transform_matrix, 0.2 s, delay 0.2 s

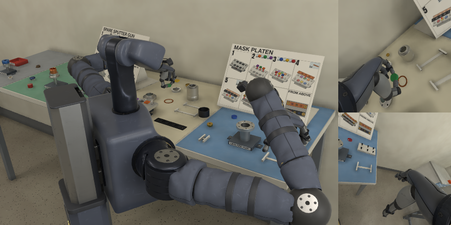R 449 -204 196, 0 0 -100, 100 0 0, 96, tips 15 -12 123, 21 106 124, 4 106 125, -13 107 122, -28 104 102. L 442 590 87, 1 1 -100, -89 -46 -1, 11, tips 17 -29 106, 17 -64 108, 6 -45 62, -10 -43 56, -22 -42 51. Base. Camera -210 -916 785, 35 82 -45, 91 -42 -5
right matrix: 0.001 1.000 -0.001 0.449 1.000 -0.001 0.000 -0.204 0.000 -0.001 -1.000 0.196; gripper: 0.096; thumb: 0.015 -0.012 0.123; index: 0.021 0.106 0.124; middle: 0.004 0.106 0.125; ring: -0.013 0.107 0.122; little: -0.028 0.104 0.102
left matrix: 0.460 -0.888 0.006 0.442 -0.888 -0.460 0.007 0.590 -0.003 -0.009 -1.000 0.087; gripper: 0.011; thumb: 0.017 -0.029 0.106; index: 0.017 -0.064 0.108; middle: 0.006 -0.045 0.062; ring: -0.010 -0.043 0.056; little: -0.022 -0.042 0.051
base: 0.000 0.000 0.000

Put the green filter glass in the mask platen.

right matrix: 0.001 1.000 0.000 0.449 1.000 -0.001 0.000 -0.204 0.000 0.000 -1.000 0.196
left matrix: 0.482 -0.876 -0.001 0.348 -0.876 -0.482 -0.002 0.597 0.001 0.001 -1.000 0.081; gripper: 0.000; thumb: 0.017 -0.033 0.104; index: 0.019 -0.056 0.104; ring: -0.010 -0.044 0.055; little: -0.021 -0.041 0.051
